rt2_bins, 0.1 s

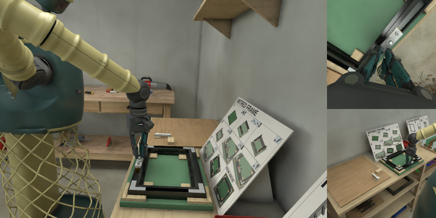R 625 -354 932, 1 0 -100, -87 -49 -1, 13. Camera 814 -1078 1294, -13 96 -25, 99 14 3

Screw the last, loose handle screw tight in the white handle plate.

0 127 127 128 128 128 155 239
